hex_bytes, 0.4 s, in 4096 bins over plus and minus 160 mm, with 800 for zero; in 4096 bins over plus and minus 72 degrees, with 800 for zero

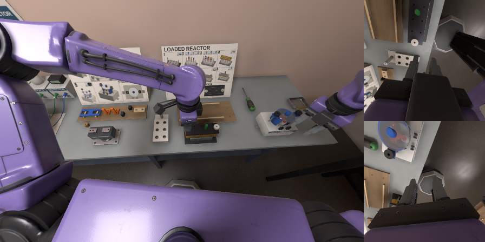R 454 411 223, -1 100 0, 57 1 -82, 38. L 19 417 238, 1 100 1, 7 1 -100, 30. Base. Head 5 59. Camera 620, 0 85 52, 100 0 0

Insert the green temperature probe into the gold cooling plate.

80080080080080080098068A89479B800800800AE3800800800800800
